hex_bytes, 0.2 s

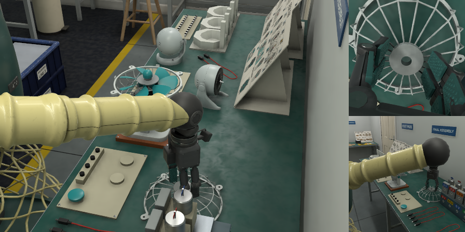R 19 780 808, 0 100 0, 37 0 -93, 62. Base. Camera 844, 0 57 82, 100 1 0

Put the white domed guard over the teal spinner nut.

7FC7FB827800800800713800800800
